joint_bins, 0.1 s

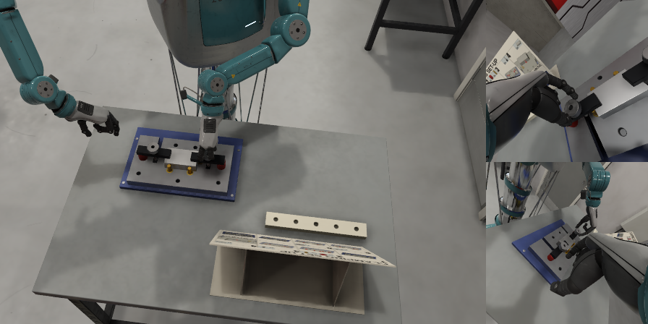R joints 38 103 -87 105 149 -38 -113, 211 -458 182, 0 0 -100, 40 92 0, 41, tips 15 8 124, 15 85 125, 6 43 74. L joints 43 -15 -88 67 8 -67 65, 357 -196 109, 0 0 -100, -90 44 0, 13, tips -4 -25 125, 33 -61 126, 7 -45 70. Torso joints 518. Base. Camera 1033 -456 1180, -47 27 -84, 44 90 4

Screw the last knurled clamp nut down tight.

128 128 128 128 128 128 128 109 128 128 128 128 128 128 128 128 128 128 128 128 128 128 128 128 57 133 131 128 123 126 128 128 128 128 128 128 128 128
